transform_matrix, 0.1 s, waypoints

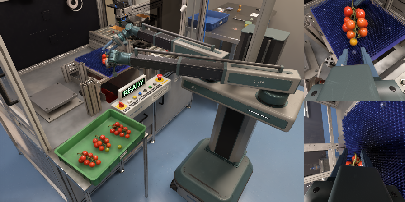R 184 -928 253, 72 -41 -56, -54 18 -82, 34. L 294 -758 231, -37 -66 -66, -87 49 0, 33. Camera 1085 240 935, -61 -49 -62, -63 77 0
right matrix: -0.437 -0.541 0.718 0.184 -0.895 0.178 -0.410 -0.928 0.094 -0.822 -0.562 0.253; gripper: 0.034
left matrix: -0.325 -0.870 -0.371 0.294 -0.569 0.493 -0.658 -0.758 0.755 -0.003 -0.656 0.231; gripper: 0.033

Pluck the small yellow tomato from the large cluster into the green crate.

right matrix: -0.439 -0.546 0.713 0.186 -0.893 0.181 -0.412 -0.927 0.096 -0.818 -0.567 0.251
left matrix: -0.323 -0.872 -0.369 0.292 -0.567 0.490 -0.662 -0.762 0.758 -0.005 -0.653 0.229
